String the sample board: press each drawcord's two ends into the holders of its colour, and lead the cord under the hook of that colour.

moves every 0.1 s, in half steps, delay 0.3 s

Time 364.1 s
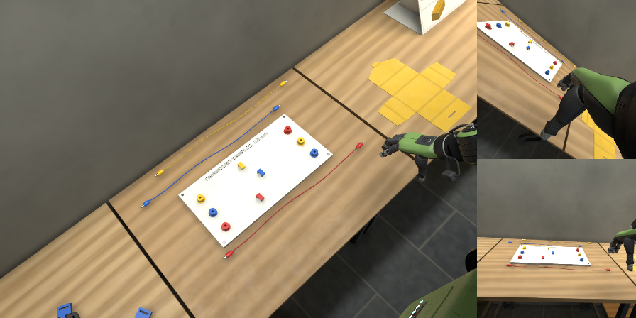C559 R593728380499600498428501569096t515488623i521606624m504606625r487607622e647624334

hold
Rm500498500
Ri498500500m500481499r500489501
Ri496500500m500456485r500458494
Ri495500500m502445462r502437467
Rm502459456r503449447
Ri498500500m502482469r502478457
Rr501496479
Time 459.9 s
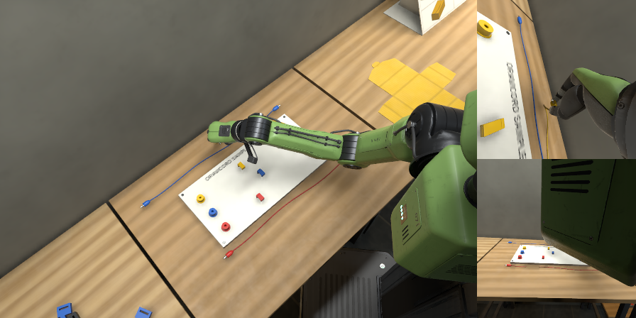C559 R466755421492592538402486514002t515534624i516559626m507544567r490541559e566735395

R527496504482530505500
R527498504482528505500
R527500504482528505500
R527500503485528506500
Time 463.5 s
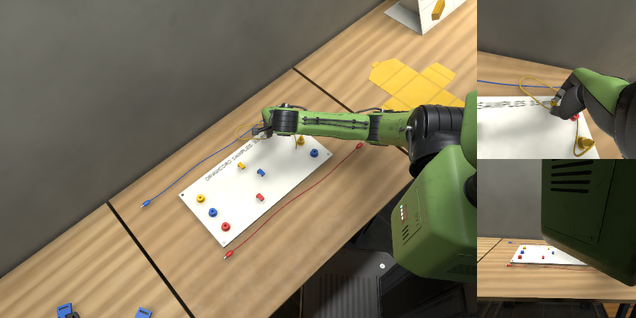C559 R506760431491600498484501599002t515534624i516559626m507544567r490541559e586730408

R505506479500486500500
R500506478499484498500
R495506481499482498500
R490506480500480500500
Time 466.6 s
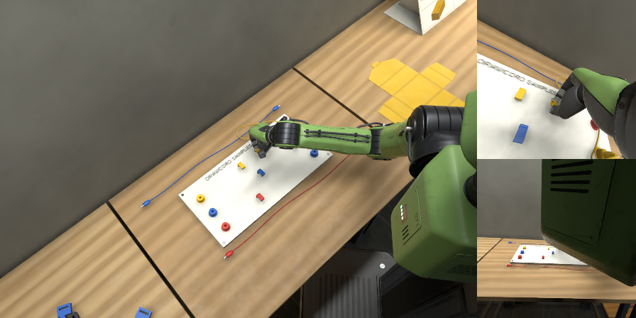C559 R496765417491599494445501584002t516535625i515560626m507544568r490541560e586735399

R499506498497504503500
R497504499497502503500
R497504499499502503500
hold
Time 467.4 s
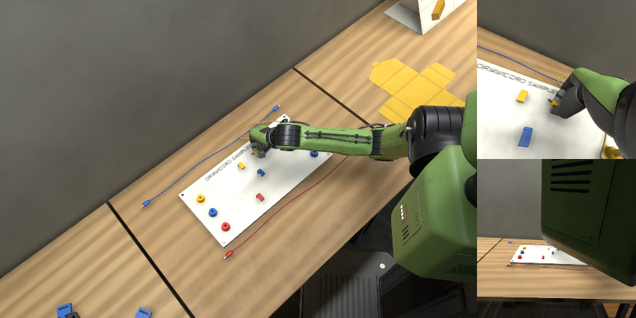C559 R495767417487599491449501586001t516536624i516560626m507544568r490541560e587736399

Rt500498500i500502500
Rt500497500i499504500
Rt500496500i499505500
Rt500489500i499510500m500500502r500499503
Ri500510500m500499503r500499504
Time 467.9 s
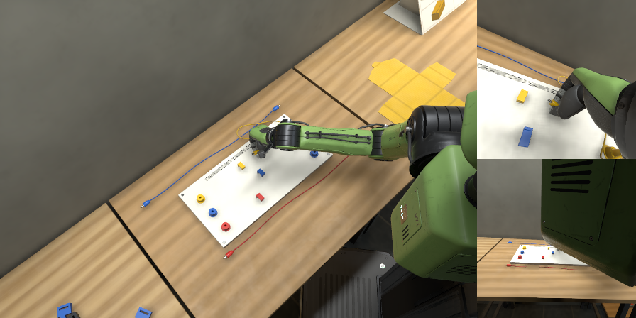C559 R495767417487599491449501586004t516534624i515561626m507544568r490541560e587736399

Ri500508499m500500505r500499504
Rt499497500i500505499m500500502r500500503
Rt499498500i500499500m499501503
R502498499499504503500i500497501
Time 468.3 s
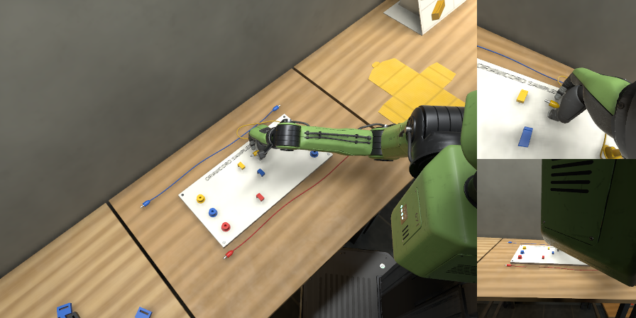C559 R495767417487599491449501586018t516524624i515571626m507543571r490540563e587736399

R502498499498506505500t499499500
R503496501497508508500t500501500i500497500
R501496502495510510500t500502500
R503496501494512511500
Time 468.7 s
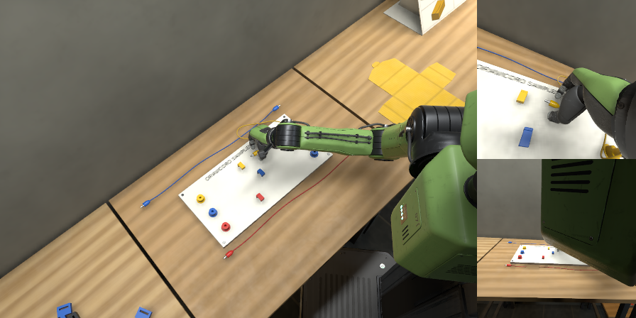C559 R495767417486598491450501587020t515522624i515572626m506544574r490540566e587736399

R504496500494514513500
R504496500493512516500
R504496500492512518500
R505498502493510520500
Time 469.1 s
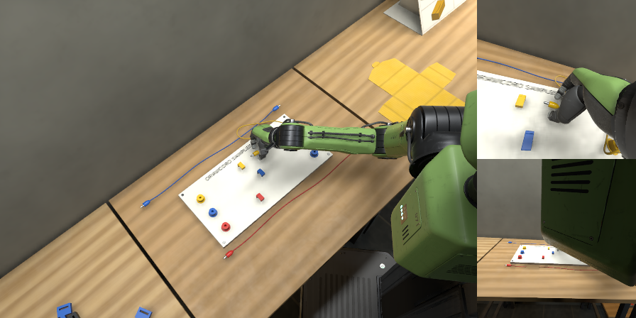C559 R496766417476596488458501591018t515524624i515570626m506544574r490540566e591735400

R505496502493508522500
R505496502492506523500
R505498502492504523500
R505500502493500522500
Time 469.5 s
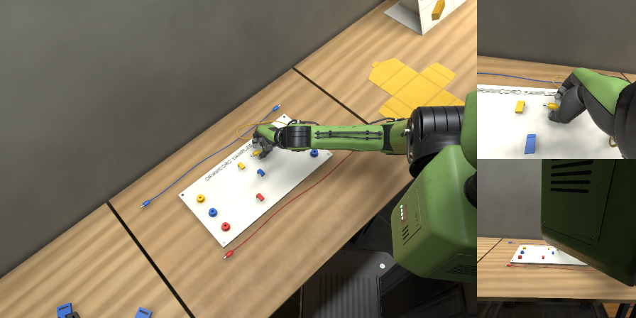C559 R496765417463592486465500594018t515524624i515570626m506544574r490540566e595733402

R505500502493496522500
R503500503493494520500
R503500503493492520500
R503498503494490517500
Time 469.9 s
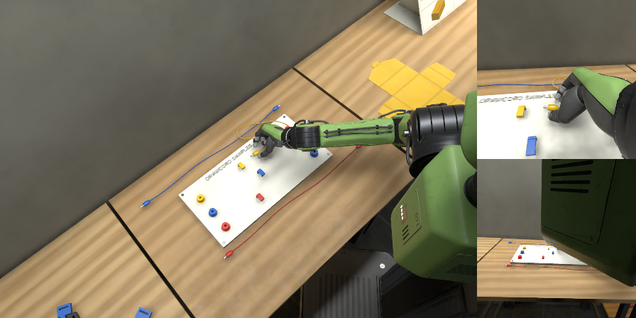C559 R497764418448583481466500594018t515524624i515570626m506544574r490540566e603729406

R503498501494490513500
R501500502497494508500
hold
hold
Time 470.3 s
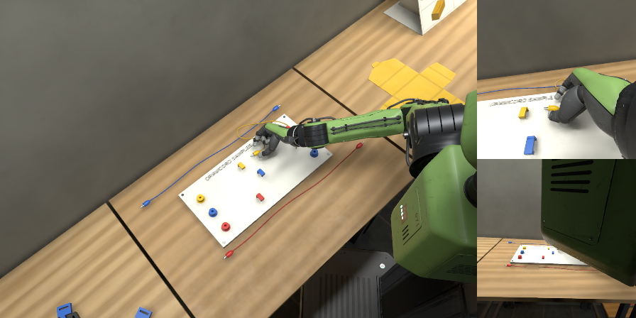C559 R498764418438573472459500591018t515524624i515570626m506544574r490540566e610722413

hold
R497502499499498503500
R497506499496496506500
R496510500497494508500
R496510500497494508500
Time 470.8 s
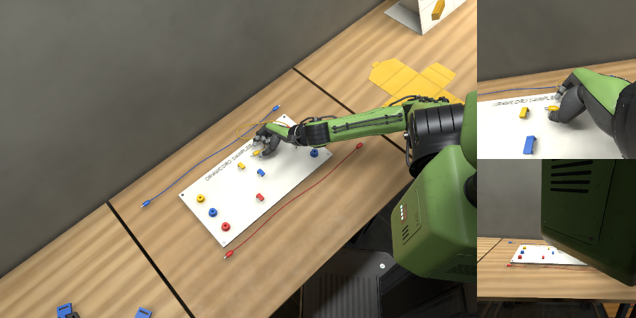C559 R497764418437572471458500591018t515524624i515570626m506544574r490540566e610722413

R495510498
R497510499
R499506498
R500506500
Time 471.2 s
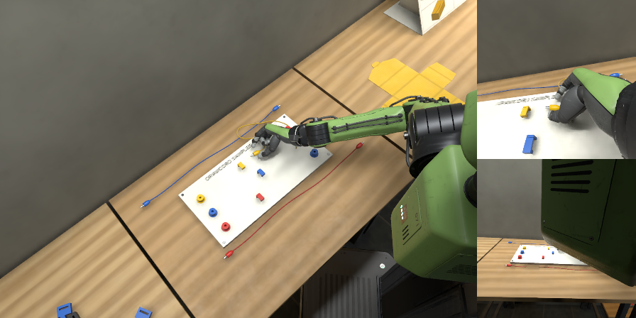C559 R496766418435568466454501589018t515524624i515570626m506544574r490540566e611722412

hold
hold
hold
hold
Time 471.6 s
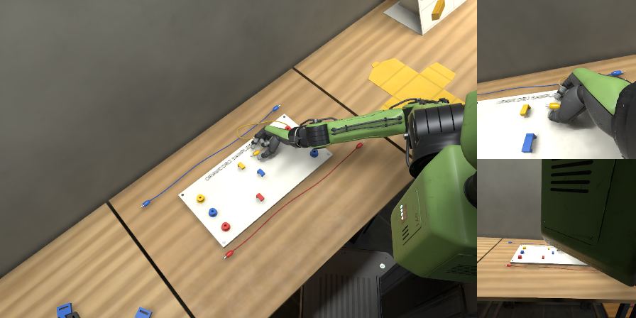C559 R496768418435568466454501589018t515524624i515570626m506544574r490540566e610723412

R500502500
hold
hold
R499504498
R497506499
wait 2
Rt499504500i500495500
hold
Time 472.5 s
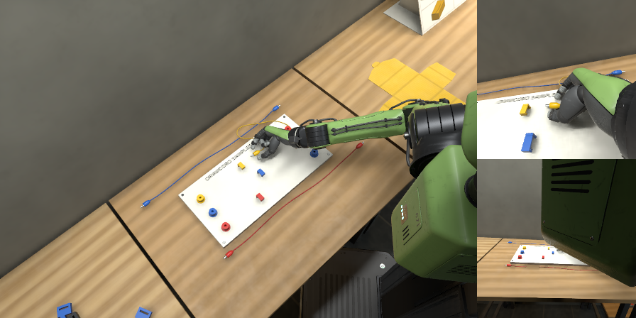C559 R496768418435568466454500589017t516524624i515569626m506544574r490540566e610723411

Rt499505500i500494500
Rt499505500i500494500
Rt499505500i500494500
R502506499t499505500i500493500
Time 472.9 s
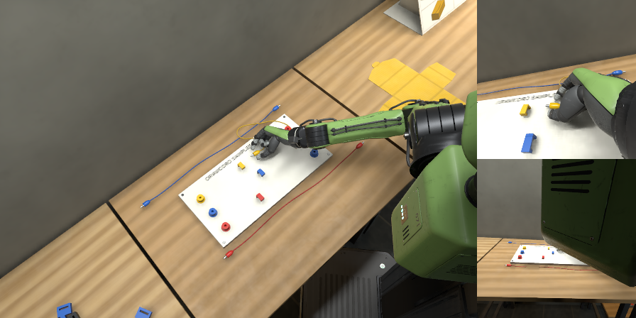C559 R496768418435568466454500589013t516528625i516566626m506544574r490540566e610724411

Rt499505500i500492500
Rt498505499i500492499
Rt499506500i501492499
Rt499505498i501491497
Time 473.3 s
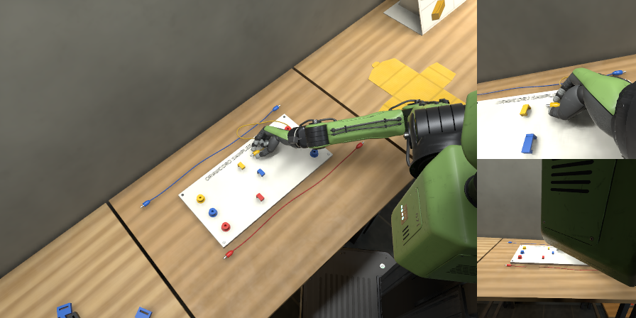C559 R496768418435568466454500589005t516532625i516561626m506544574r490540566e610724411

R502506499t500512496i502486495m500500497r500500498
R502504499t500517493i503480491r500500497
R502502499t500519493i503481492m500500497
Rm501500497r500500497
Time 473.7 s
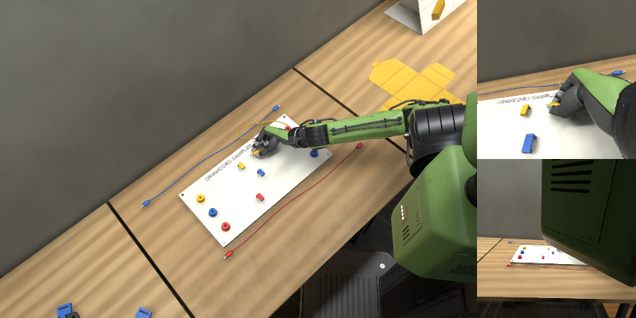C559 R496768418435568466454500589002t516534625i516557626m506544574r490541565e610724411

Rt500518494m501500497r500500497
Rm500500497
Rm500500497r500500497
hold
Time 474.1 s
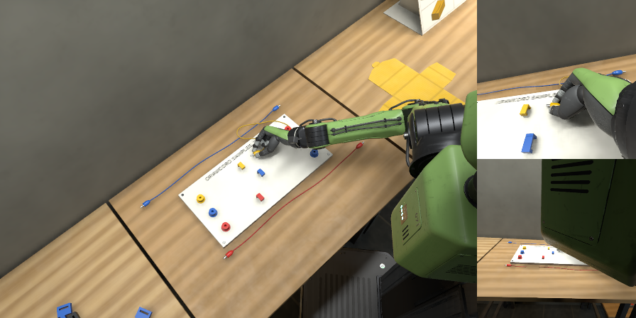C559 R496768418435568466454501589002t516534624i516556626m507544569r490541561e610724411

Rm500500497r500501497
hold
Rt500514495i502487495
Rt500505499i501495499m500500501r500499501
Rt500499500i500501500
Rt500498500i500502500
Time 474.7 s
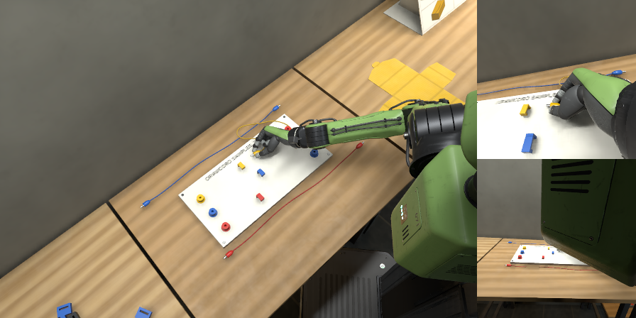C559 R496768418435568466454501589002t516534625i516556626m506544565r490542557e610724411

Rt500497500i499503500
Rt500496500i499504500
Rt499492499i499511499m500499503r500500504
Rt499492499i499513499m500499505r500500505
Rt498493499i499512499m500499505r500500506
